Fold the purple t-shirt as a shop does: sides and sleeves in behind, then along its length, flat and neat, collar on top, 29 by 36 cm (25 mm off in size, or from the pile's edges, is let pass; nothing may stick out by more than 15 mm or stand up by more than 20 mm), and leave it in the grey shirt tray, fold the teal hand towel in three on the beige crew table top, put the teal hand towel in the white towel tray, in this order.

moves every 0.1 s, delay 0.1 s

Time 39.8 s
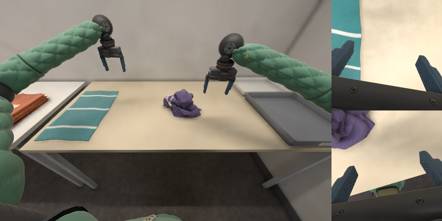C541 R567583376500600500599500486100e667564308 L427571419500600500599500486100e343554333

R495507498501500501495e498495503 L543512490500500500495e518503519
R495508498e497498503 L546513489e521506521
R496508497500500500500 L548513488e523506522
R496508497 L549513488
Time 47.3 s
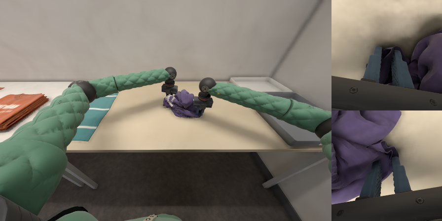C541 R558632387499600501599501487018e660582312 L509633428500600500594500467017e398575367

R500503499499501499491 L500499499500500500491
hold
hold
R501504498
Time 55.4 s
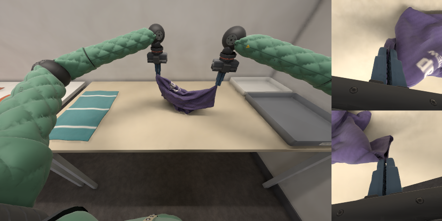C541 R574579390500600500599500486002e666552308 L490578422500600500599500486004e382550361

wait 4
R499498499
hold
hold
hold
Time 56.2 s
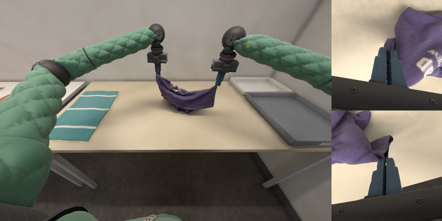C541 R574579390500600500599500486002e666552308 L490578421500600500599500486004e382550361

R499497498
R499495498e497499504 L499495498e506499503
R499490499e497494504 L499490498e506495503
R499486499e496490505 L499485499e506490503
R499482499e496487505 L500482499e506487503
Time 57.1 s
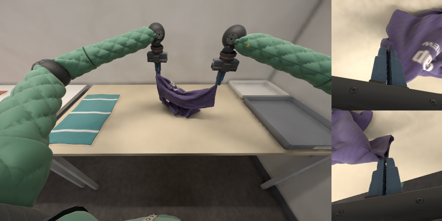C541 R574577389500600500599500486002e666552308 L490577421500600500599500486004e382551361

R500474499e496480504 L499475499e506479504
R499475499e496479504 L499475499e506479504
R499475499e496479505 L499475499e506479503
R499476498e496481505 L499476498e506481503
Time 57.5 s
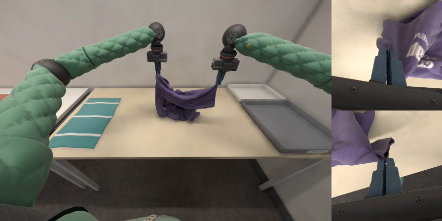C541 R574577389500600500599500486002e666552308 L490577421500600500599500486004e382551361

R499477498e496482504 L499477499e506482504
R499476499e496481505 L500476499e506481504
R500475499e496479505 L500476499e506480503
R500476499e496480504 L499476498e506480504
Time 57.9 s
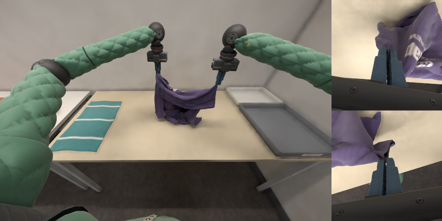C541 R574577389500600500599500486002e666552308 L490577421500600500599500486004e382551360

R499477499e496480505 L499476498e506481503
R499477499e496481505 L499477499e506481503
R499477499e496481505 L499477499e507482504
R499476498e496481505 L499477499e507482504
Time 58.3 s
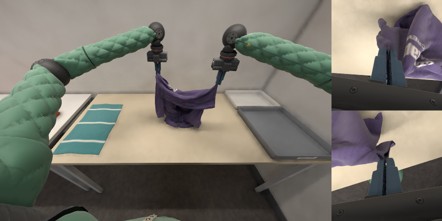C541 R574577389500600500599500486002e666552307 L490577421500600500599500486004e382551360

R499475498e496480505 L500475498e506479503
R499475499e496480505 L500475498e506480503
R499475499e496481505 L499475498e507481504
R499475499e496480505 L499476499e507481504
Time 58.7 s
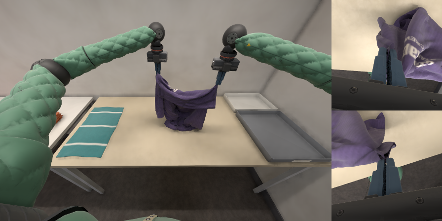C541 R574577389500600500599500486002e666552307 L490577421500600500599500486004e382551360

R499475499e496479505 L499475499e507479504
R499474499e496478505 L499474499e507478504
R499475498e496480505 L499475498e506479503
R499476498e496481505 L499476498e507481504
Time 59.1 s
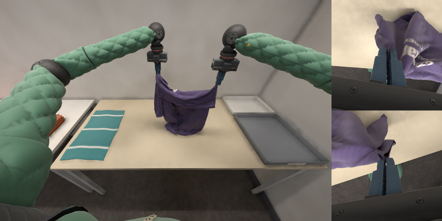C541 R574577389500600500599500486002e666552307 L490577421500600500599500486004e382551360

R500476499e496481505 L499476499e507481504
R499475499e496479505 L500475499e508480504
R499477499e496482505 L499477499e507481504
R499480498e496483505 L499480498e507483504
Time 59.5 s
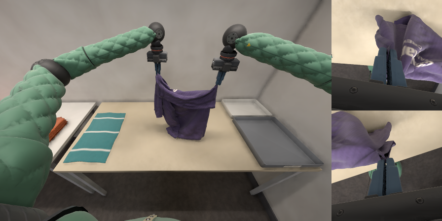C541 R574577389500600500599500486002e666552307 L490577421500600500599500486004e382551360

R499482498e496483505 L499482498e507483504
R499485499e496487505 L499486498e507487504
R499490499e496492505 L499490499e506493503
Re496499505
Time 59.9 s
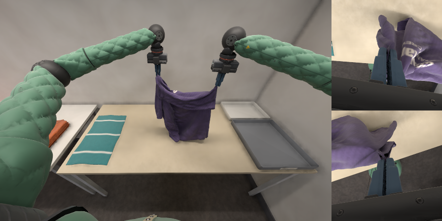C541 R574579389500600500599500486002e666552307 L490579421500600500599500486004e381551360

hold
hold
hold
R499497498
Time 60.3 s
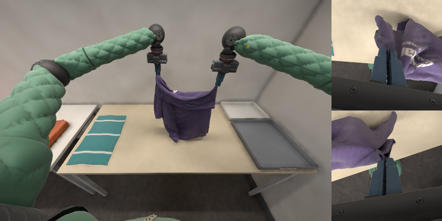C541 R574579389500600500599500486002e666551307 L490579421500600500599500486004e381550360

hold
R499496498 L499497498
R500495499501500500500 L498495498
R501492500502500499500 L497492498502500500500
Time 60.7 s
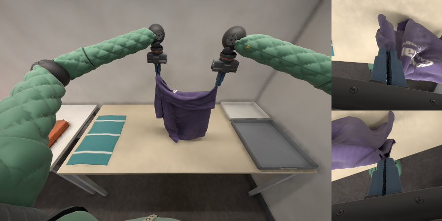C541 R574578389500600500599500486002e666551307 L490578421500600500599500486004e381550360

R503488501504500499500 L496488497503500500500
R504484501505500499500 L494484496505500499500
R506480502506500499500 L492480495506500499500
R507477503507500499500 L490477495506500499500
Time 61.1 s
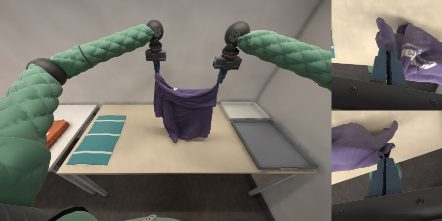C541 R575574389501600505599500486002e667550305 L488574420501600506599500486004e379549358

R508474504508500499500 L489474495507500499500
R509472505508500499500 L488472495508500499500
R509469506509500499500 L488469494509500499500
R510468506510500499500 L487468494510500499500
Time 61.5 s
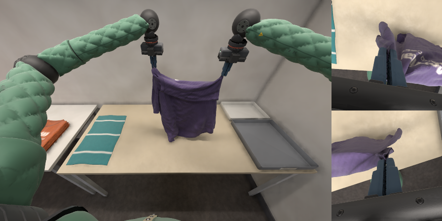C541 R579564392502599516599500486002e669546303 L484563418502599516599500486004e374545356

R511467505510500498500 L487467494510500499500e491488493
R511466505510500498500 L486466494510500499500e490487492
R510466505511500498500 L487466493510500498500
R511466506511500499500 L487466493510500498500
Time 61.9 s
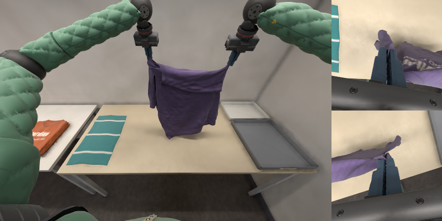C541 R584551395504595530599500486002e671542300 L479551417504595530599500486004e368540351

R510466505510500499500 L487467494510500499500
R510468505510500499500 L487468494509500499500
R510470505509500498500 L488470495509500499500
R510470505509500498500 L489471495509500499500e493492493
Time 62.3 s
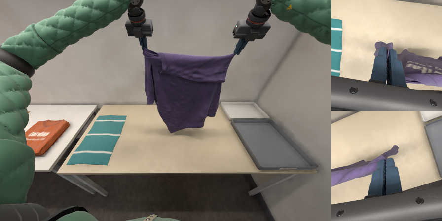C541 R588538398506590544599500486002e672538297 L474538415506590543599500487004e363536347

R508473504508500499500 L490474495508500499500
R507478502507500499500e500493498 L490476495506500499500
R507480502506500499500e499494500 L492480495506500500500
R505484501505500499500 L494484496505500500500
